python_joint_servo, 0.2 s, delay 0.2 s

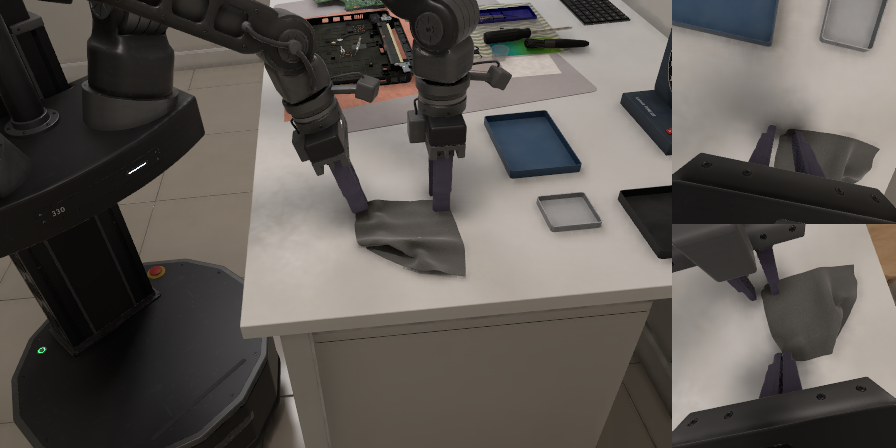R joints -37 59 9 81 -37 42 24, 505 223 771, 23 17 -96, 68 -73 3, 2. L joints 4 40 -11 82 -13 53 38, 587 313 763, 3 -3 -100, 68 -73 5, 28. Torso joints 451. Camera 965 -272 1303, -55 53 -65, 74 67 -8
right.servo_j([-0.648, 1.034, 0.157, 1.417, -0.648, 0.733, 0.424])
right.gripper.move(0.002)
left.servo_j([0.069, 0.698, -0.191, 1.437, -0.227, 0.925, 0.660])
left.gripper.move(0.028)
torso.move(0.451)

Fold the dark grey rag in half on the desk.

right.servo_j([-0.647, 1.035, 0.157, 1.416, -0.648, 0.734, 0.423])
right.gripper.move(0.005)
left.servo_j([0.061, 0.711, -0.195, 1.426, -0.231, 0.925, 0.671])
left.gripper.move(0.016)
